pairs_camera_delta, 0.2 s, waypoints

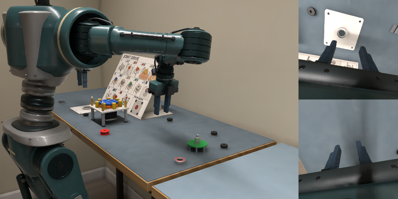R 47 42 1244, -7 93 35, 79 -16 59, 37. L -343 -79 1657, 0 97 24, -55 -21 81, 56. Base. Camera 455, 0 -97 -24

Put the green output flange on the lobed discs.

R: position x=+25 y=+17 z=-22 rotation rx=-4.7 ry=-1.6 rz=-4.0 | L: position x=+0 y=-1 z=+0 | base forward=+0 left=+0 turn_left=+0.0
